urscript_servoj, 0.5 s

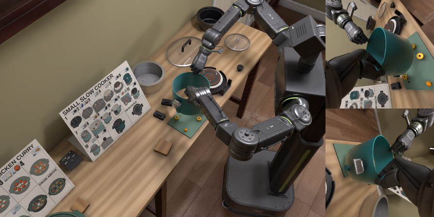R joints 117 48 -118 113 104 -33 -39, 517 -95 182, 42 -1 -91, 2 100 0, 0, tips 13 34 104, 14 43 105, 5 38 53, -8 36 47, -18 35 43. L joints 113 47 -114 111 105 -35 -42, 520 88 181, 42 -1 -91, 2 100 0, 0, tips 13 -35 104, 14 -44 105, 5 -38 53, -9 -36 47, -18 -35 43. Torso joints 731. Base. Camera 450 1057 1399, 12 -59 -80, -98 -19 0
servoj([2.0353, 0.8342, -2.0582, 1.9658, 1.8236, -0.5768, -0.6794]) # right
rq_move(255) # right
set_thumb([0.013, 0.034, 0.104]) # right
set_index([0.014, 0.043, 0.105]) # right
set_middle([0.005, 0.038, 0.053]) # right
set_ring([-0.008, 0.036, 0.047]) # right
set_little([-0.018, 0.035, 0.043]) # right
servoj([1.9693, 0.8285, -1.9819, 1.9380, 1.8385, -0.6147, -0.7374]) # left
rq_move(255) # left
set_thumb([0.013, -0.035, 0.104]) # left
set_index([0.014, -0.044, 0.105]) # left
set_middle([0.005, -0.038, 0.053]) # left
set_ring([-0.009, -0.036, 0.047]) # left
set_little([-0.018, -0.035, 0.043]) # left
set_torso([0.731])
set_base([0.000, 0.000, 0.0000])

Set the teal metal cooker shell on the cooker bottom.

servoj([2.0399, 1.1092, -2.0031, 2.0468, 1.9466, -0.7320, -0.9459]) # right
rq_move(254) # right
set_thumb([0.016, 0.054, 0.095]) # right
set_index([0.018, 0.023, 0.096]) # right
set_middle([0.005, 0.037, 0.053]) # right
set_little([-0.018, 0.034, 0.043]) # right
servoj([2.0656, 0.6340, -2.0232, 2.0415, 1.5649, -0.5476, -0.2264]) # left
set_thumb([0.013, -0.053, 0.096]) # left
set_index([0.018, -0.025, 0.095]) # left
set_base([0.000, 0.000, 0.0001])
